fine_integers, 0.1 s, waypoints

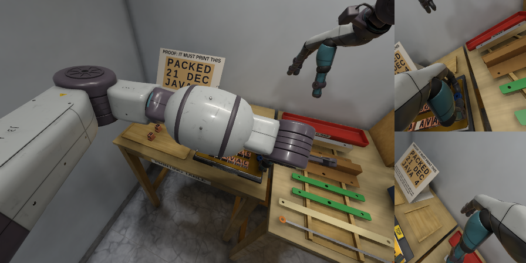R 685 -369 254, 0 0 -100, 100 0 0, 119, tips 21 -14 152, 30 130 154, 6 130 154. L 539 -243 29, 0 0 -100, -97 24 0, 8, tips 23 -37 134, 28 -75 136, 9 -55 95. Base. Head -3 46. Camera 243 -4 489, 70 -3 -72, -5 -100 0
68482,-36899,25391,-22196,-22209,30,11900,2129,-1353,15192,2995,12962,15359,574,13025,15449,53883,-24255,2905,-19373,24670,3,757,2314,-3717,13351,2785,-7542,13565,878,-5487,9452,0,0,0,-496,8000

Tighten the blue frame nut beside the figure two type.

68464,-36881,25320,-22219,-22217,-6,11900,2126,-1344,15195,2996,12954,15362,572,13017,15452,53924,-24229,2924,-19316,24814,-78,0,1814,-4317,13151,3285,-6942,13365,877,-5495,9384,25,9,10,-534,7985
